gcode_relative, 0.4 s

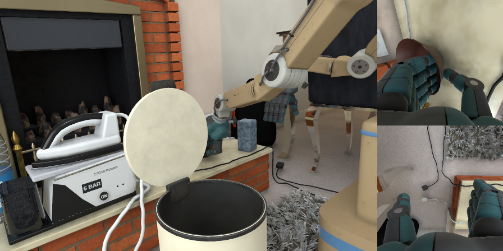R 661 -243 152, 0 0 -100, 0 100 0, 156, tips 0 -96 181, 43 93 184, 14 93 184, -14 93 184, -43 93 184. L 792 166 46, 53 -3 -85, -85 5 -53, 14, tips 0 21 179, 43 -19 183, 14 -19 183, -14 -19 183, -43 -19 183. Camera -122 925 443, 79 -57 -23, -60 -80 -7

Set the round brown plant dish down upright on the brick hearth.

T1 G91 G1 X0.0 Y-0.1 Z0.0
T2 G91 G1 X0.0 Y0.0 Z-0.3 A0.0 B0.0 C0.0 S25.1
T2 M100 (thumb) 0.0 8.2 0.3
T2 M100 (index) 0.0 -8.3 0.5
T2 M100 (middle) 0.0 -7.4 0.5
T2 M100 (ring) 0.0 -7.4 0.5
T2 M100 (little) 0.0 -8.3 0.5
